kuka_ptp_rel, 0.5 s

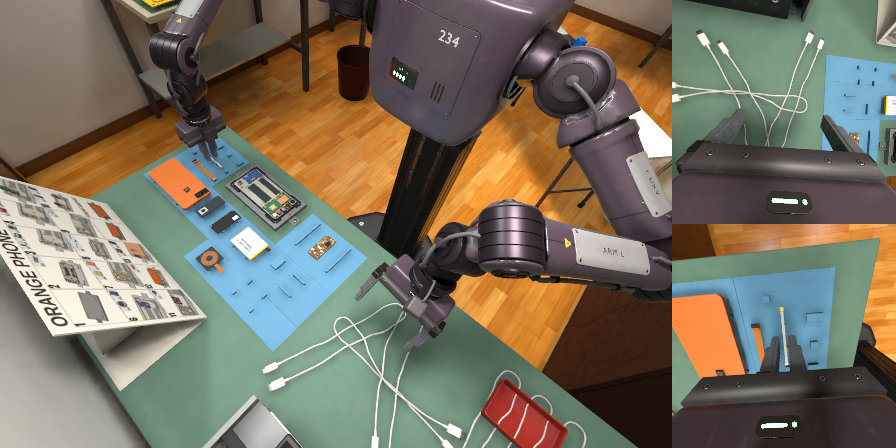R joints 100 79 -123 103 -67 -4 22, 396 -422 28, 1 0 -100, -100 -1 -1, 12. L joints 33 62 -32 126 -84 -28 135, 451 223 126, 40 -15 -91, -3 -99 15, 110. Torso joints 742. Base. Camera 676 269 719, -43 -35 -83, -69 72 6

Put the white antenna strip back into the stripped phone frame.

R: PTP_REL {A1 -1.04, A2 -0.52, A3 -0.25, A4 -0.54, A5 1.19, A6 -0.12, A7 0.43}
R: GRIP(0.0)
